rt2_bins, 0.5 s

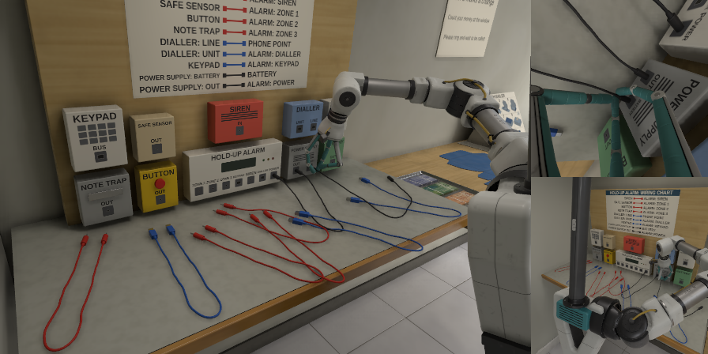R 706 -199 49, 34 -5 -94, 93 -13 34, 13, tips 0 -19 167, 9 -7 197, -5 -7 194. Base. Camera -26 717 495, 67 -63 -39, -67 -74 5

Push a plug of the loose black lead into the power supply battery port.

0 127 125 129 128 128 128 243 128 128 128 128 128 128 128 127 127 128 128 128
